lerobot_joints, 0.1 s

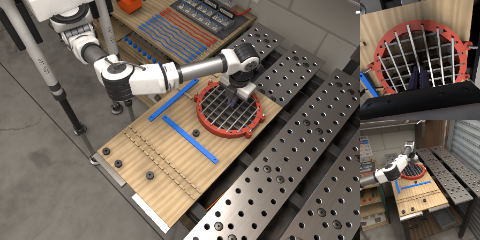R joints 7 104 -91 78 -76 92 -31, 741 317 54, 0 -1 -100, 98 21 0, 3. Torso joints 638. Base. Camera 1077 -176 859, -41 32 -85, 60 80 1
{"j1.pos": 7.3, "j2.pos": 104.4, "j3.pos": -91.3, "j4.pos": 78.1, "j5.pos": -75.8, "j6.pos": 92.0, "j7.pos": -31.4, "grip.pos": 3, "t1.pos": 638.4, "forward.pos": 0.0, "left.pos": 0.0, "turn_left.pos": 0.0}

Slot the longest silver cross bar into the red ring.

{"j1.pos": 7.6, "j2.pos": 104.4, "j3.pos": -91.4, "j4.pos": 78.8, "j5.pos": -75.8, "j6.pos": 91.9, "j7.pos": -31.0, "grip.pos": 0, "t1.pos": 638.3, "forward.pos": 0.0, "left.pos": 0.0, "turn_left.pos": 0.0}
